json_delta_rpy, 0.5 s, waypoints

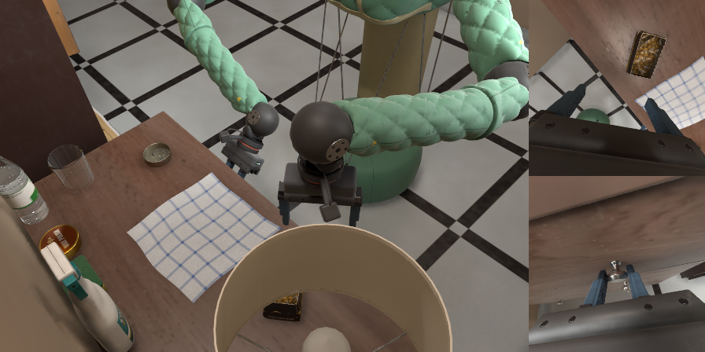R 849 187 75, 70 1 -71, 1 -100 0, 34. L 899 578 359, 0 0 -100, 65 -76 0, 105. Camera 1242 896 1008, -39 -53 -75, -75 66 -7

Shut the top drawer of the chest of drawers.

{"right": {"position": {"x": 1.8, "y": -1.8, "z": -1.4}, "rotation": {"roll": -0.1, "pitch": -0.4, "yaw": -0.5}, "grip": 0.60}, "left": {"position": {"x": 1.2, "y": -0.2, "z": -1.0}}}
